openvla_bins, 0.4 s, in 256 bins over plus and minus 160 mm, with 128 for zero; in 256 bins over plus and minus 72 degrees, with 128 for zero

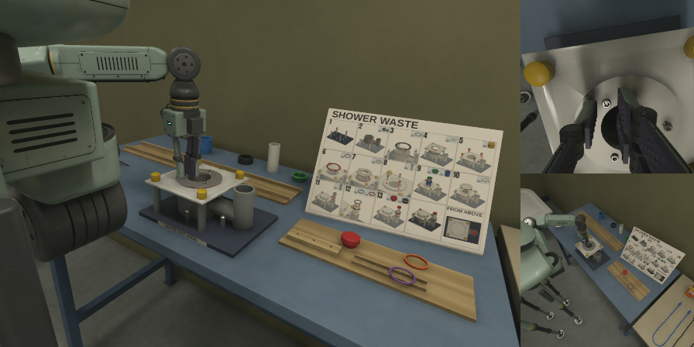R -181 -9 745, -7 92 37, 65 -24 72, 20. Base. Camera 1252, 7 -93 -37

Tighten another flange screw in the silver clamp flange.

129 128 129 131 95 114 42 128 128 128
